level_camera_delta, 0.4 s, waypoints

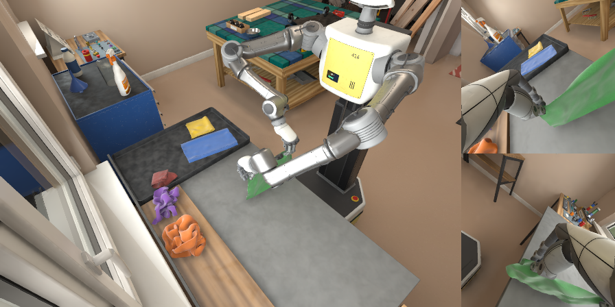R 212 914 889, 0 100 -1, 59 0 -81, 0, tips 16 37 134, 23 50 134, 6 51 135, -11 52 131. L 19 914 745, 0 100 0, 59 0 -81, 0, tips 17 -42 135, 24 -55 136, 7 -55 135, -11 -52 132. Base. Camera 1061, -5 72 70, 100 7 0

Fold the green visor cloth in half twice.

R503491502500499500500t502520493i499491496m500494496r500501500 L502490500500499500500t503477491i498513495m499507497r500500500 B500500500
